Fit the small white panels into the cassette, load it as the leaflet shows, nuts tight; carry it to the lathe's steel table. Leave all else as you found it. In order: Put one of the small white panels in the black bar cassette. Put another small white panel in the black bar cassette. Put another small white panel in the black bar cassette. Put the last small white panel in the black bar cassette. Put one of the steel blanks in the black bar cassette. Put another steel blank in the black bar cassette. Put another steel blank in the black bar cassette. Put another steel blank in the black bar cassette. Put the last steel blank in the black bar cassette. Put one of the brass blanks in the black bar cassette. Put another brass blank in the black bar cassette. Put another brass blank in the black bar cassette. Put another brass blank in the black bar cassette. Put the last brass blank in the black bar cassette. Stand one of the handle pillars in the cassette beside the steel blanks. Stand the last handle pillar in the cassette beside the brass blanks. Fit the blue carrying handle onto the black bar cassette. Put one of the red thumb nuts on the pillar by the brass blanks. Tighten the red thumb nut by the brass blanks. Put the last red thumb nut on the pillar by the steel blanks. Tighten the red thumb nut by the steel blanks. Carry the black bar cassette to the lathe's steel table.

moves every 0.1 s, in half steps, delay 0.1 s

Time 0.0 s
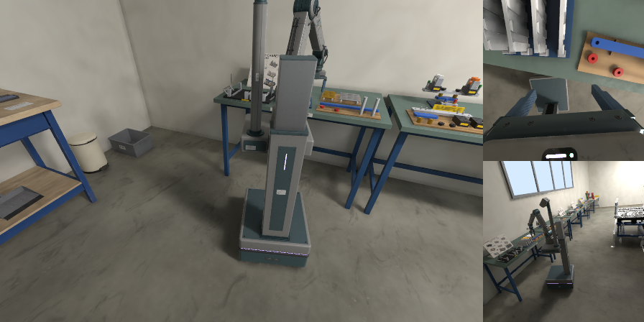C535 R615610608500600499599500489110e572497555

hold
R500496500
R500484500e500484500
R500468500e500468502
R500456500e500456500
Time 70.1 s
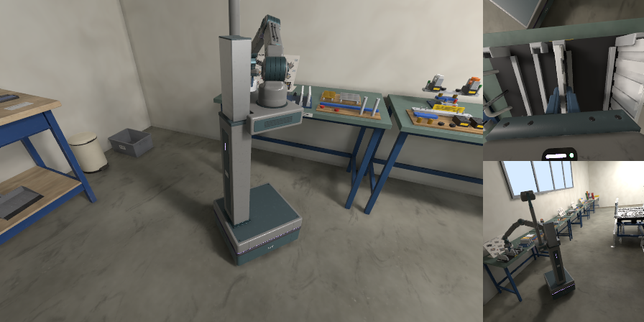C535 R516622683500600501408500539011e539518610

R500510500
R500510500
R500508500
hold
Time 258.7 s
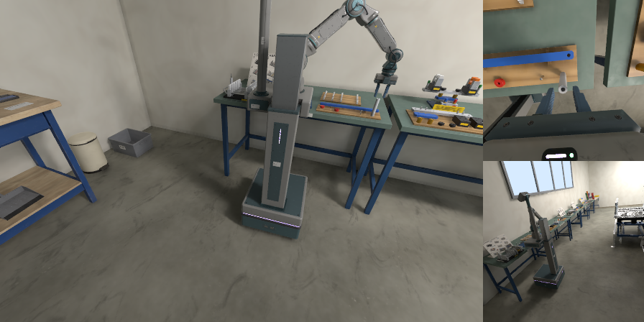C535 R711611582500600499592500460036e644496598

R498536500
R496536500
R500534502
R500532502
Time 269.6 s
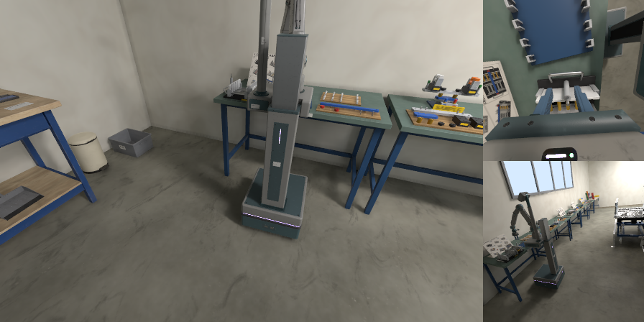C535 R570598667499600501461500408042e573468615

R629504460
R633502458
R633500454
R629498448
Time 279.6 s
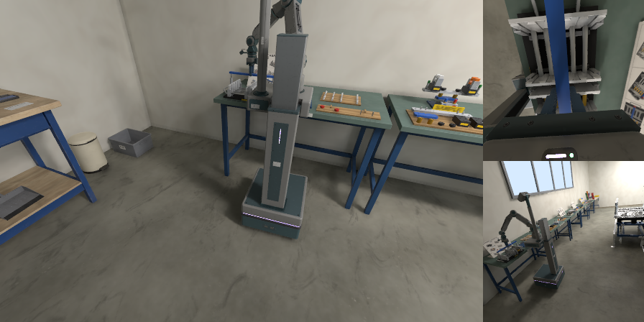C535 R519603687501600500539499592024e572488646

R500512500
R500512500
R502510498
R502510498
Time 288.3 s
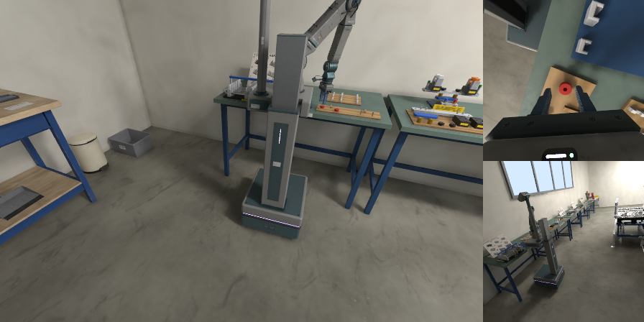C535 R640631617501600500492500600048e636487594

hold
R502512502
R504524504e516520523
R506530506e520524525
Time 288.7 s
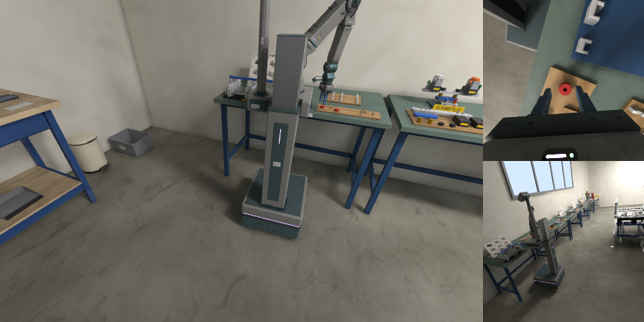C535 R640633618501600500492500600048e636488595

R508528503e521526518
R508526503500500498500
R508524501
R506516502
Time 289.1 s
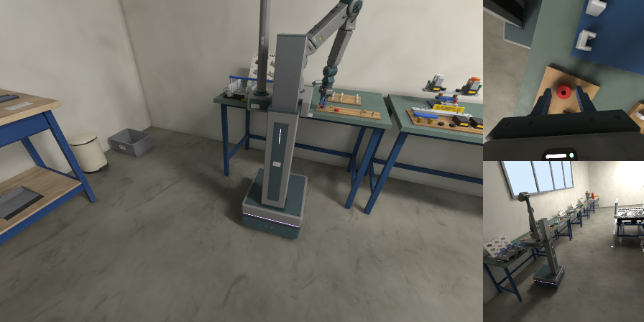C535 R642639618501600500492500600048e641493599

hold
hold
hold
R500498500500500500460
R500500500500500500460
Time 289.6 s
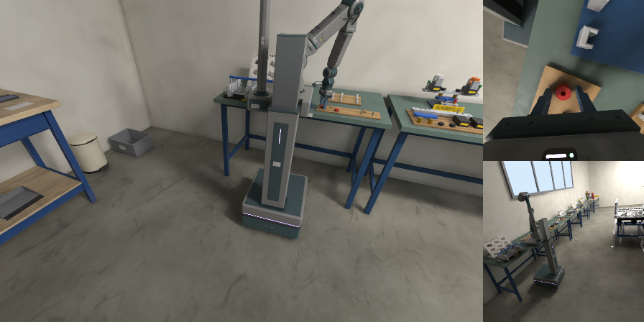C535 R642640619501600500492500600048e643495599

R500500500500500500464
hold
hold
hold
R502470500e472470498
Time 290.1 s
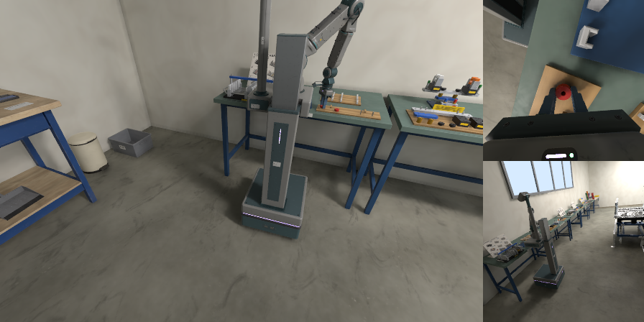C535 R642640619501600500492500600029e643495599

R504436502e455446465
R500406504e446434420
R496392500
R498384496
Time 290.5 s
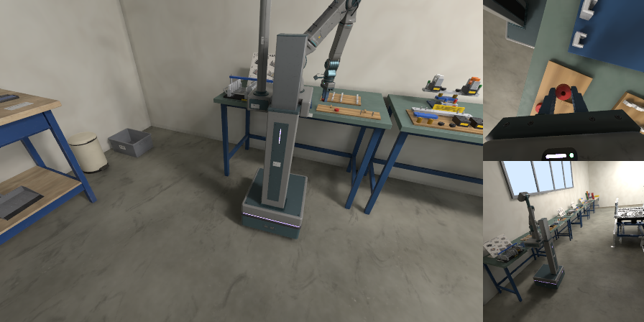C535 R643625619502600500492500600029e635486592

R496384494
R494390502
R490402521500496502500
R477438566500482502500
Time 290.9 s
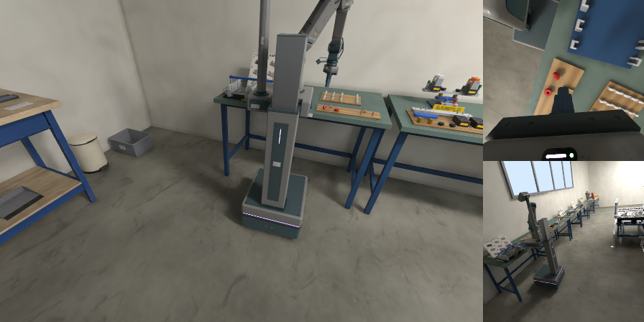C535 R642602619502600500492500600000e616473575

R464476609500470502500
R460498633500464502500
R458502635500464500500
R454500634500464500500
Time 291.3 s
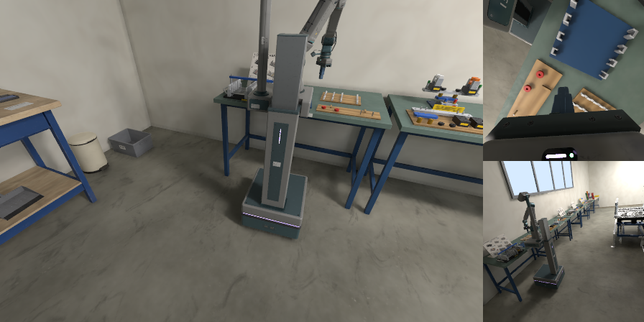C535 R635596642501600500471500596000e615472582

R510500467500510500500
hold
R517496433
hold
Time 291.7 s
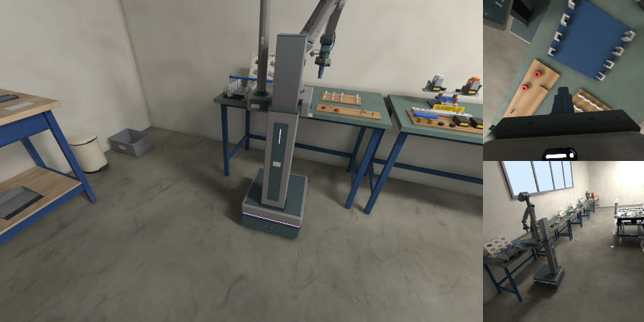C535 R635596640501600500472500596000e616473584

hold
R502500496500500500540
R502498494500500500540
R500500500500500500537
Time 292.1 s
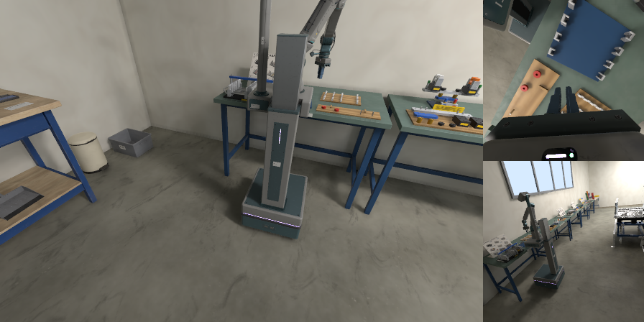C535 R635596641501600500472500596024e616473584

hold
hold
hold
hold
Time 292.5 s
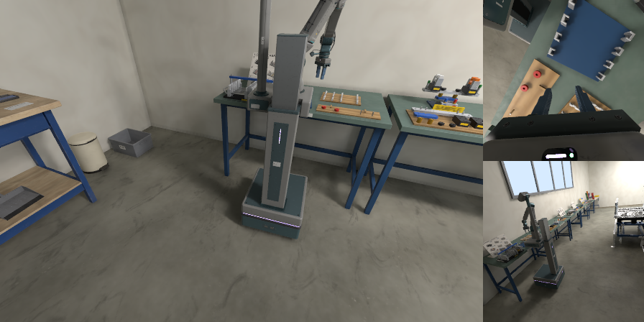C535 R635596641501600500472500596046e616473583

R525500490500504500500
R550502476500508500505
R571504453500514500500
R571506433500518500497
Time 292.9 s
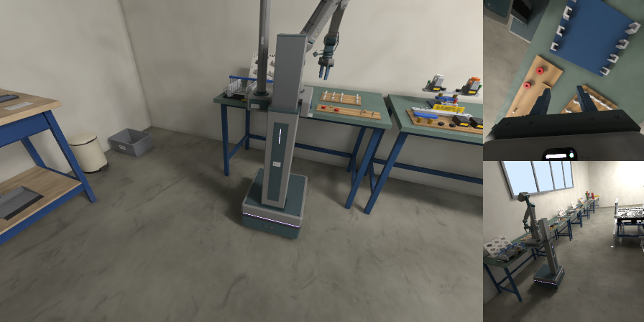C535 R641596638501600500475500597051e618473581

R534512413500522500500
R491518406500520500500
R472532426500514500500
R477546454500508500500
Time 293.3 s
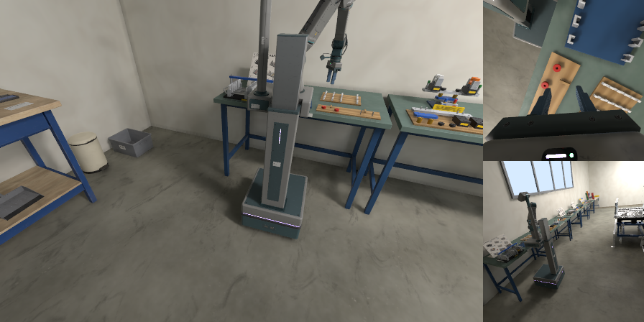C535 R646600619501600500489500599048e615473574

R488558477500504500500
R495560490
R498562496
R500562498
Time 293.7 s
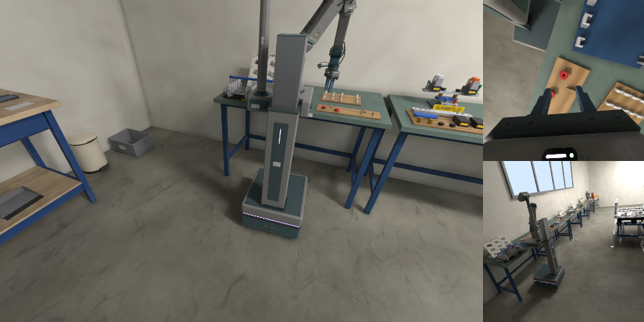C535 R644612615501600500492500600048e621475575

R498564498
R496564500e546536553
R498558502
R500546502
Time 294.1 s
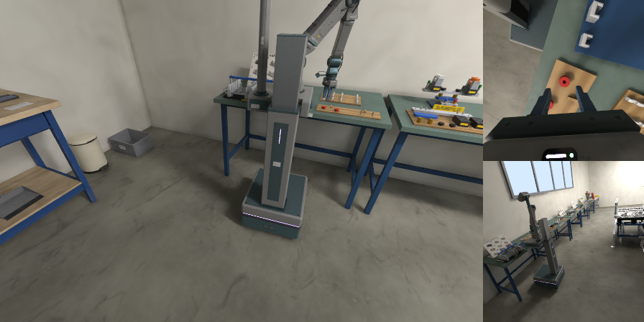C535 R643625615501600500492500600048e632483585

R500526500
hold
hold
hold
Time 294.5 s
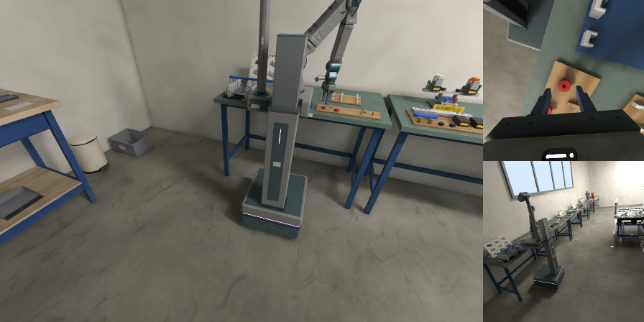C535 R643630615501600500492500600048e635486592

hold
R500514500
R500528500
R500534504e515522543
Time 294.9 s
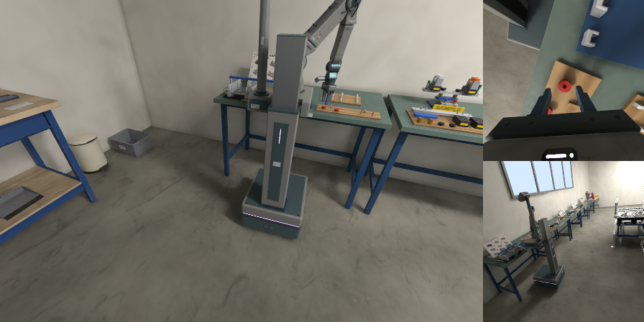C535 R643632615501600500492500600048e636487593

R500530502e520524529
R500528500e521526516
R500526500e521524510
R500518502e514516505
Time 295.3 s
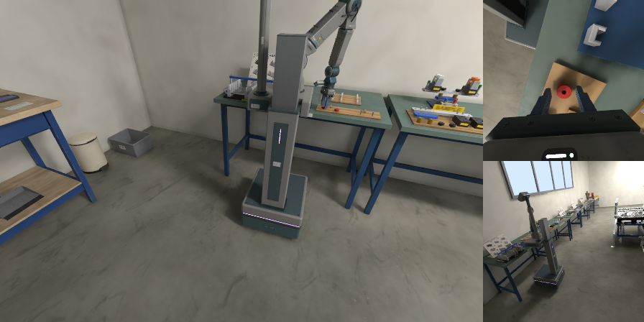C535 R643639615501600500492500600048e640492600

R500506500500500498500e504506502
R500500500
hold
R500498500500500500460
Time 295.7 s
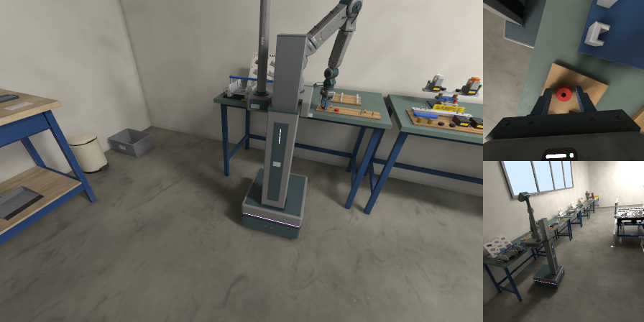C535 R643640615502600500492500600048e641494601

R500500500500500500460
R500500500500500500469
hold
hold
hold
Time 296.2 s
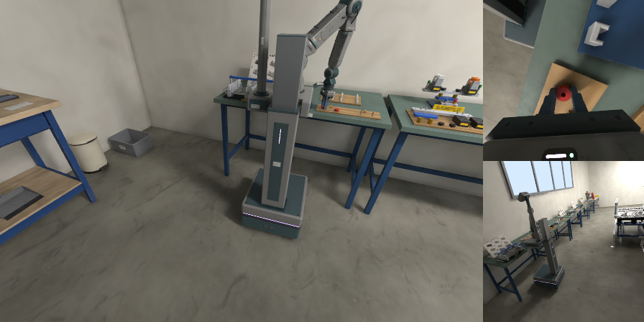C535 R643640615502600500492500600028e641494601

R500486498e479484518
R500472498e462470527
R500464502e469466492
R500462500e486472449
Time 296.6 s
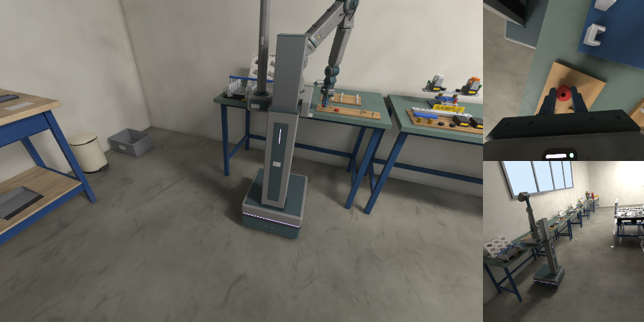C535 R643636615502600500492500600028e637491604

R502448498e486468415
R500430502
R498412502
R500398498
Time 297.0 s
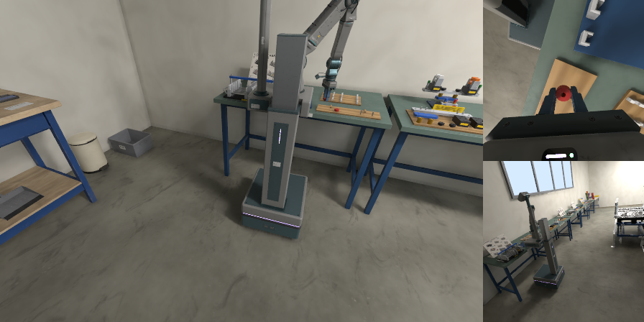C535 R644624615502600500492500600028e632483589

R502392498
R500394502
R484416529500490502500
R466442561500480502500
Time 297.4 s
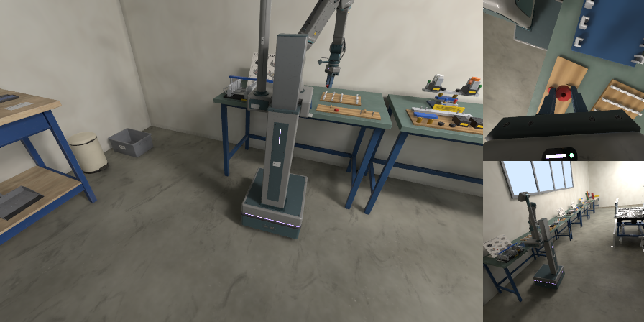C535 R643602616502600500492500600028e614472574

R448472588500470500500
R435494603500462500500
R426502606500460502500
R422500606500460502500
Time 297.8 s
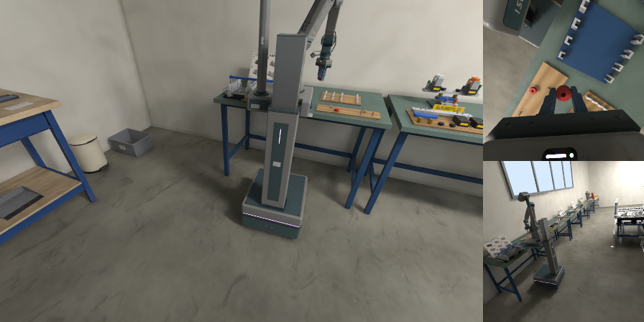C535 R632597635502600500468501595028e610470580

R411498599502458500500
R400498592502458500500
R392500580502458500500
R385502569500456502500
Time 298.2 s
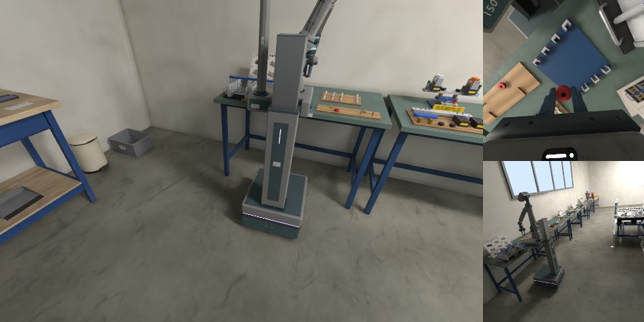C535 R612596656501600500441500581028e614472593

R380500555500456502500
R377498543500458502500e491514563
R376496529502460500500e482512559
R375496519502460500500e476510558
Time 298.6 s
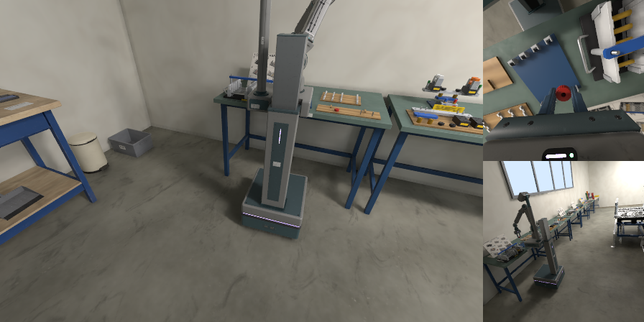C535 R586596667501600501419500559028e613475608

R381494515500462500500e472512558
R389496518500464502500e472516558
R417508516500474502500
R446522508500484502500
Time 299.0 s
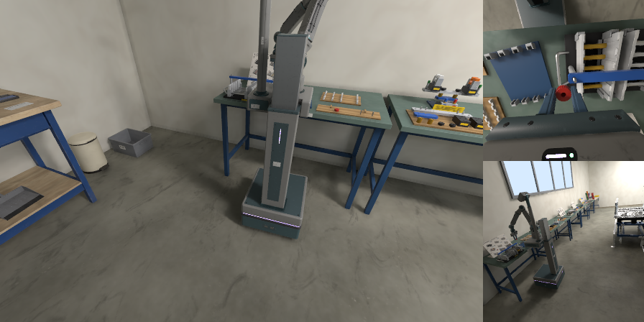C535 R562596671501600501406500535028e607478620

R474520504
R492508501500498500500
hold
hold
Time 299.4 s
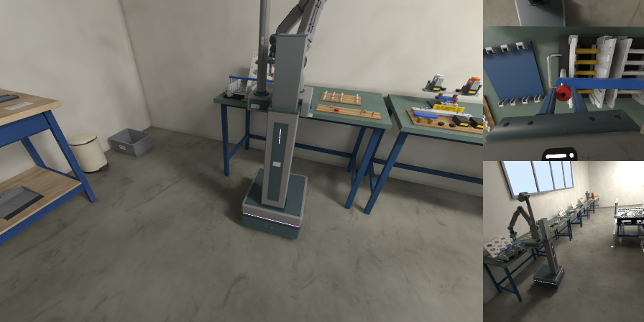C535 R557599672501600501405500530028e605480627

R502500500
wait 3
R500504500
R500510500
R500514498
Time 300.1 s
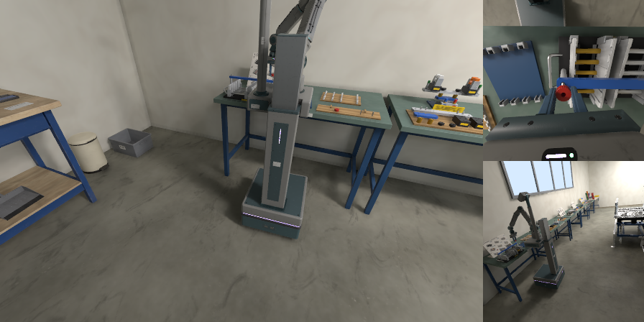C535 R557599672501600501405500531028e605480627

R500512498
R500510500
R500510502
R498510502
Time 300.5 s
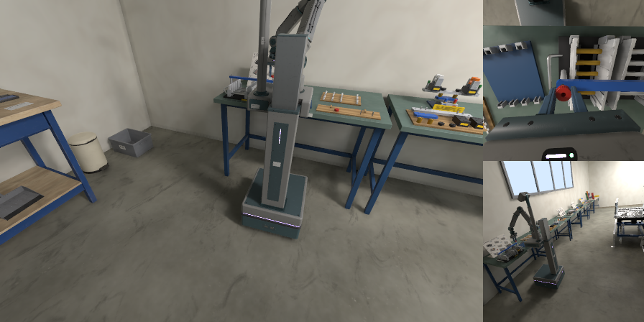C535 R557602672501600501405500531028e604481629

R500500502
hold
hold
hold
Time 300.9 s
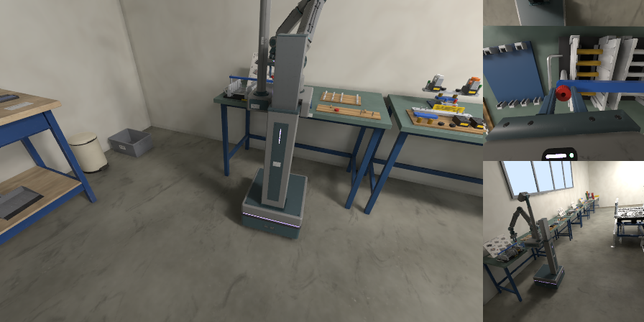C535 R557602672501600501405500531028e604482630

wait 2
R498498502
R498498500
R498500500
hold
R496502502
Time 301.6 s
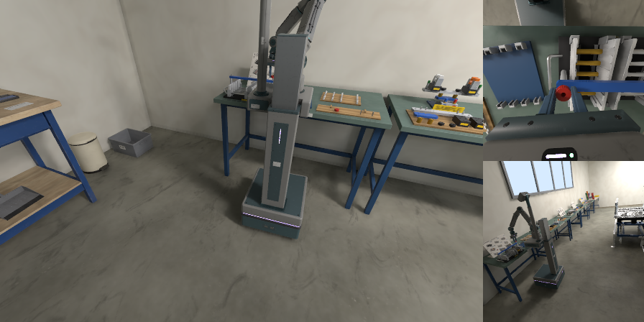C535 R557602672501600501405500531028e604481629

R496502500
R496502496
R498502494
R500500496
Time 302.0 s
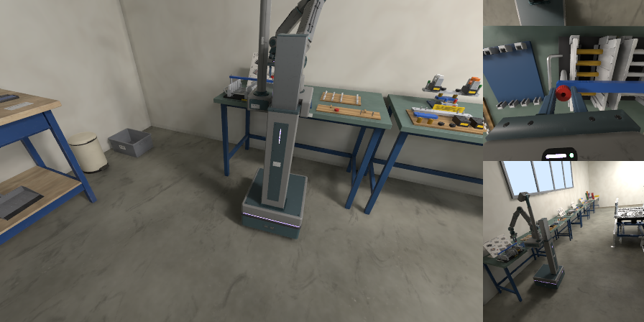C535 R557602671501600501405501531028e604481630

R502500496
R504500498
R504500502
R502500504
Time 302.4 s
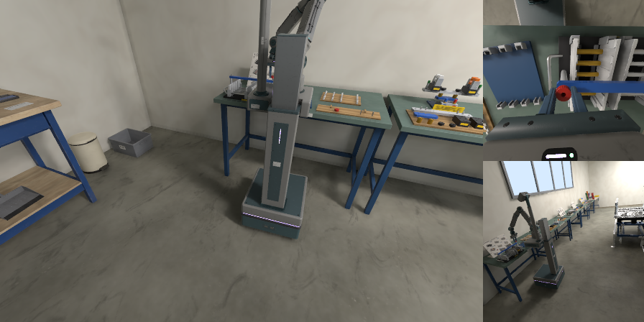C535 R557602671500600501405500530028e604481629

R500498504
R498498502
hold
R498500500
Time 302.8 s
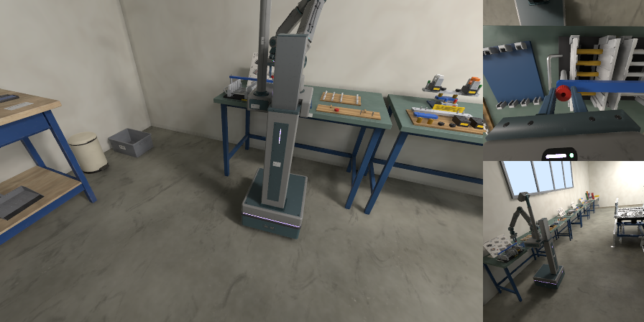C535 R557602672501600501405500531028e604482630

R498502500
R500504500
R500504500
R500504500
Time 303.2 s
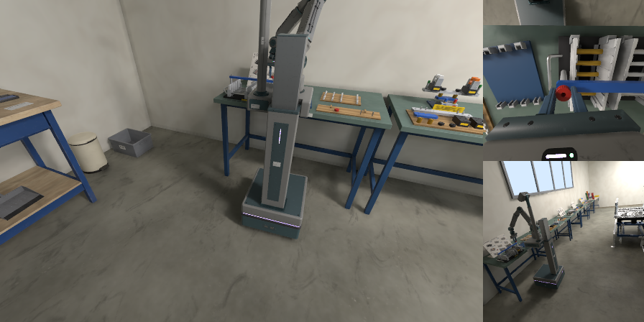C535 R557603672501600501405500531028e604482630

R500506500
hold
hold
hold
